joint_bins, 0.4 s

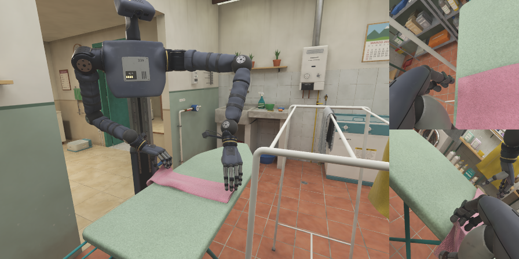R joints -30 7 -38 107 -156 34 133, 205 89 911, 13 26 -96, 42 86 29, 50, tips 15 15 124, 21 80 125, 4 81 125, -13 79 122, -29 79 110. L joints 83 52 -143 93 165 19 -63, 488 312 933, 0 0 -100, -94 34 0, 96, tips 15 8 124, 21 -102 125, 4 -103 126, -13 -102 122, -28 -100 104. Torso joints 936. Camera 1171 -4 1323, -94 26 -23, 27 96 -3

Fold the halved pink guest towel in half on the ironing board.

125 130 129 133 129 130 128 144 128 128 128 128 128 128 128 128 128 128 128 128 128 128 128 128 128 128 128 128 128 128 255 128 129 128 128 126 127 128 128 128 128 128 128 128 128 128 128
